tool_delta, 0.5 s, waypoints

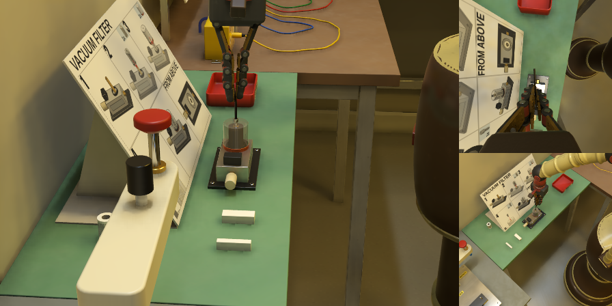R 4 483 1236, -3 100 1, 100 3 5, 3. Camera 616, 0 44 90, 100 1 0

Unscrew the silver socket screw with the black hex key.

R498487501501499456497
